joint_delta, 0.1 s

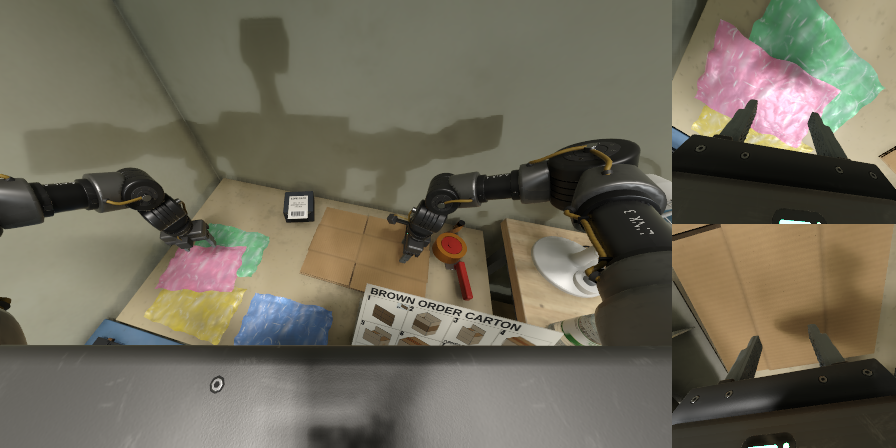R joints 80 31 -121 96 -51 -11 79, 478 -235 91, 2 6 -100, 96 -27 0, 64. L joints 82 55 -116 96 -57 -14 -38, 477 450 129, 8 7 -99, 22 -97 -5, 70. Torso joints 900. Base. Head 0 56. Camera 123 0 784, 56 0 -83, 0 -100 0

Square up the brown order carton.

R518513478520434490519500 L499430535546430454728500 B500500500 E501500
